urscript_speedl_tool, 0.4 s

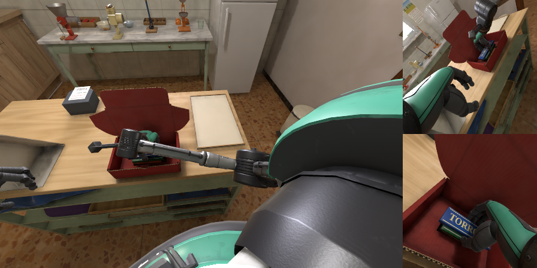R -204 516 337, 0 100 0, -13 0 99, 40, tips 14 18 124, 21 74 125, 4 73 125, -12 74 122, -28 71 109. L -437 394 128, 6 99 12, -45 14 -88, 36, tips 15 -22 124, 24 -72 126, 6 -72 125, -10 -40 66, -21 -39 60. Base. Head -35 48. Camera 1390, 2 77 64, 100 -2 0

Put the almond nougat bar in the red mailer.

speedl(in_tool([0.000, 0.000, 0.000, 0.00, 0.00, 0.00]), a=5) # right
rq_move(116) # right
set_thumb([0.000, -0.009, 0.000]) # right
set_index([0.000, 0.011, 0.001]) # right
set_middle([0.000, 0.014, -0.001]) # right
set_ring([0.000, 0.016, 0.000]) # right
set_little([0.000, 0.025, 0.000]) # right
speedl(in_tool([0.000, 0.000, 0.000, 0.00, 0.00, 0.00]), a=5) # left
rq_move(158) # left
set_thumb([0.000, 0.000, 0.000]) # left
set_index([0.000, 0.000, 0.000]) # left
set_middle([0.000, 0.000, 0.000]) # left
set_ring([0.000, 0.000, 0.000]) # left
set_little([0.000, 0.000, 0.000]) # left
set_base([0.000, 0.000, 0.000])
set_head([0.00, 0.00])
